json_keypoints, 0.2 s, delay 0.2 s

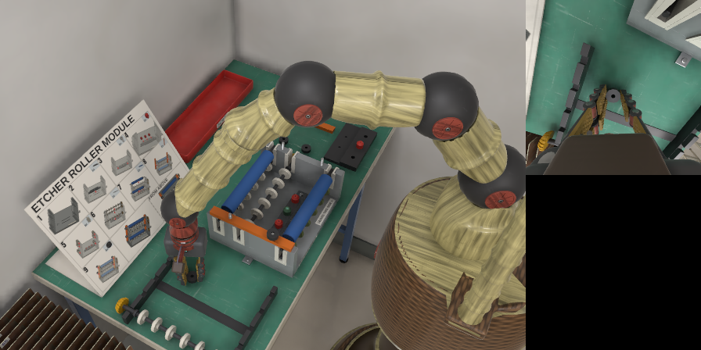R 589 279 8, 0 0 -100, -91 -43 0, 27. Base. Camera 95 818 1232, 31 -57 -76, -88 -48 0
{"arm": {"points": [588.5, 278.8, 128.3, 609.9, 288.6, 8.4, 567.4, 268.7, 8.3]}, "base": [0.0, 0.0, 0.000]}

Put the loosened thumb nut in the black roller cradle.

{"arm": {"points": [589.4, 278.5, 126.1, 618.6, 292.1, 6.1, 560.7, 264.8, 6.0]}, "base": [0.2, 0.0, 0.000]}
